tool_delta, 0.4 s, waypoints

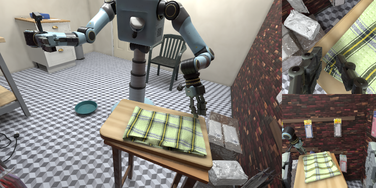R -291 133 554, 87 -9 -49, -49 1 -87, 104. L 301 401 479, 29 86 -41, -88 8 -46, 24. Camera 1174, 4 54 84, 100 -7 0

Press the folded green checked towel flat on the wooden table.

R500500500 L488519494480516544500
